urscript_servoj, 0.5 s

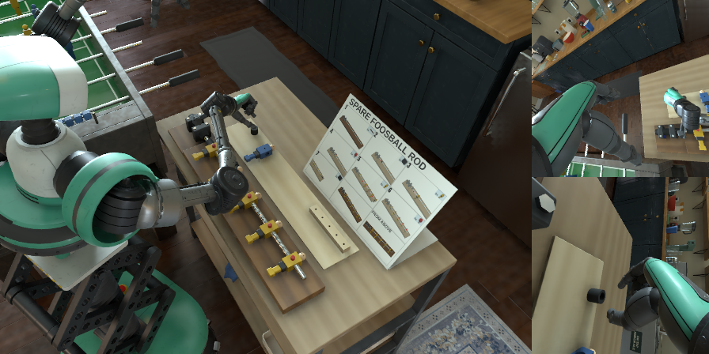R joints 64 18 -65 77 11 -65 9, 672 -72 845, 38 -50 -78, 80 60 0, 24, tips 15 20 124, 15 74 125, 6 44 74, -10 40 66, -21 39 60. L joints 113 21 -53 86 65 -115 53, 509 64 1270, 0 0 -100, -100 0 0, 96, tips 15 12 123, 21 -106 124, 4 -106 125, -13 -107 122, -28 -104 102. Torso joints 234. Base. Camera -204 -790 1890, 51 39 -77, 60 -80 0
servoj([1.1170, 0.3090, -1.1404, 1.3376, 0.1999, -1.1324, 0.1598]) # right
rq_move(191) # right
set_thumb([0.015, 0.020, 0.124]) # right
set_index([0.015, 0.074, 0.125]) # right
set_middle([0.006, 0.044, 0.074]) # right
set_ring([-0.010, 0.040, 0.066]) # right
set_little([-0.021, 0.039, 0.060]) # right
servoj([1.9680, 0.3702, -0.9315, 1.5048, 1.1369, -2.0008, 0.9222]) # left
rq_move(0) # left
set_thumb([0.015, 0.012, 0.123]) # left
set_index([0.021, -0.106, 0.124]) # left
set_middle([0.004, -0.106, 0.125]) # left
set_ring([-0.013, -0.107, 0.122]) # left
set_little([-0.028, -0.104, 0.102]) # left
set_torso([0.234])
set_base([0.000, 0.000, 0.0000])

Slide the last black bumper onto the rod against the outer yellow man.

servoj([1.0754, 0.3055, -1.1549, 1.2941, 0.1573, -1.0683, 0.1879]) # right
set_middle([0.006, 0.044, 0.075]) # right
set_ring([-0.011, 0.040, 0.066]) # right
